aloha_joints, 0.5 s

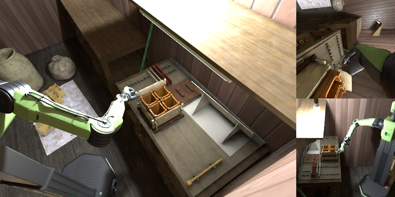R joints -32 67 99 -13 2, 434 -506 180, 49 -59 -64, 73 68 -7, 3, tips 15 39 124, 23 57 125, 5 57 125, -10 38 58. Torso joints 896. Base. Camera -231 -747 1054, 59 14 -80, 14 -99 -8
[-0.556, 1.163, 1.727, -0.228, 0.043, 0.03, 0.015, 0.039, 0.124, 0.023, 0.057, 0.125, 0.005, 0.057, 0.125, -0.010, 0.038, 0.058, 0.896, 0.000, 0.000, 0.000]

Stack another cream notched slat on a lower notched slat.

[-0.535, 1.089, 1.667, -0.147, -0.015, 0.00, 0.019, 0.067, 0.110, 0.021, 0.044, 0.119, 0.005, 0.043, 0.118, -0.010, 0.038, 0.058, 0.898, 0.000, 0.000, 0.000]
